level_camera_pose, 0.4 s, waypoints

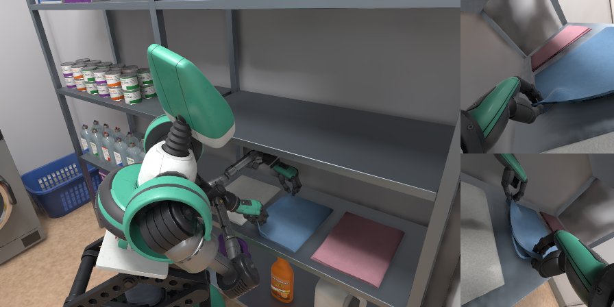R 49 835 997, 25 97 4, 96 -25 14, 3, tips 15 40 122, 23 59 125, 6 57 124, -10 43 56, -22 42 51. L 208 834 1183, 20 97 -13, -80 24 54, 2, tips 16 -41 122, 23 -59 125, 6 -57 124, -10 -43 56, -22 -41 51. Camera 872, -3 47 88, 100 7 0
R512709499525597504596475514003t500500500i500500500m500500500r500500500l500500500 L552708546520597487420524554002t500500500i500500500m500500500r500500500l500500500

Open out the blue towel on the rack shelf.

R513704499525597504596475514000t501511496i499492497m499495498l501499501 L553703545520597487420524554000t500489496i499509497m500506498l501501501
